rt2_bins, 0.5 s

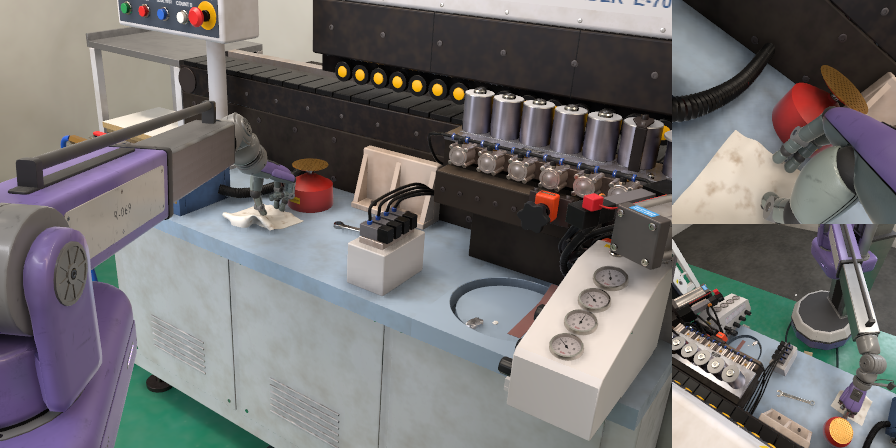R 329 853 55, 0 6 -100, 78 63 4, 30, tips 15 26 122, 24 70 123, 6 70 123, -9 31 78, -18 32 70. Camera 297 -590 669, 11 90 -41, 99 -11 2

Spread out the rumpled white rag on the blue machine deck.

0 128 128 123 128 128 128 175 128 128 128 128 128 128 128 128 128 128 128 128 128 128 128
